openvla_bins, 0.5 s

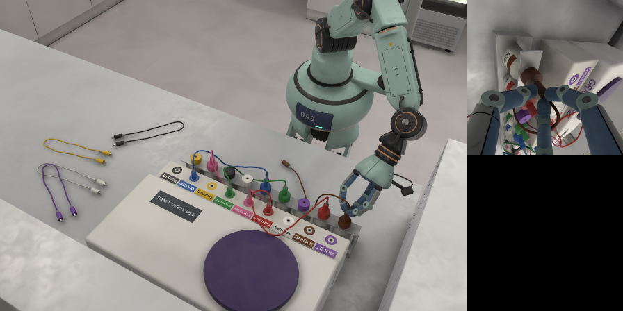R 291 135 1132, -50 83 24, -58 -11 -81, 10, tips 0 -19 147, 9 3 144, -9 3 144. Base. Camera 1027, 1 -71 -70

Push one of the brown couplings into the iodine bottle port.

128 132 131 128 128 128 0 128 128 128 128 128 128 128 128 128 128 128 128
